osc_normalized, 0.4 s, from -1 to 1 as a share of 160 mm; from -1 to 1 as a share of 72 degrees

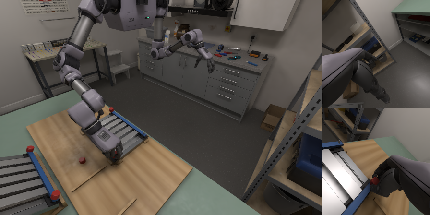R 442 -512 70, -1 -1 -100, 95 30 -1, 18, tips 14 30 124, 22 64 126, 5 63 126, -11 40 62, -27 37 56. L 410 260 214, 0 0 -100, -100 0 0, 96, tips 15 12 123, 26 -105 124, 5 -106 125, -16 -106 122, -40 -102 103. Base. Camera 870 -701 634, -53 61 -60, 75 66 2

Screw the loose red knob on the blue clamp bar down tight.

[0.010, 0.003, 0.002, 0.004, -0.003, -0.580, 0.92, 0.000, 0.000, 0.000, 0.000, 0.000, 0.000, 0.000, 0.000, 0.000, 0.000, 0.000, -0.015, 0.000, 0.003, -0.014, 0.000, 0.000, 0.000, 0.000, 0.000, 0.000, -1.00, 0.000, 0.000, 0.000, 0.000, 0.000, 0.000, 0.000, 0.000, 0.000, 0.000, 0.000, 0.000, 0.000, 0.000, 0.000, 0.000, 0.000, 0.000]
